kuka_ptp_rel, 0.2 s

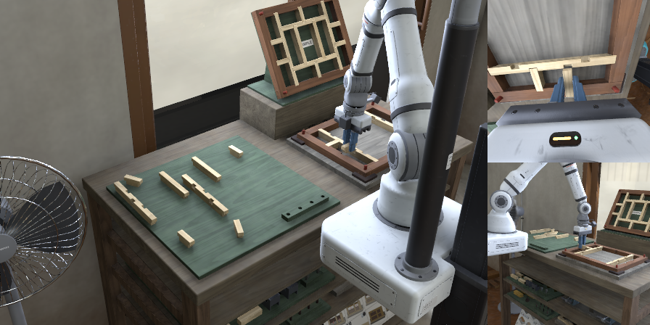R joints 32 35 120 3 23 -124, 492 -238 67, 0 0 -100, -100 2 0, 15. Torso joints 588. Camera -490 996 996, 65 -53 -54, -63 -78 1

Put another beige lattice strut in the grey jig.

PTP_REL {A1 -0.30, A2 0.41, A3 0.48, A4 -1.55, A5 -1.62, A6 1.29}
GRIP(0.2)
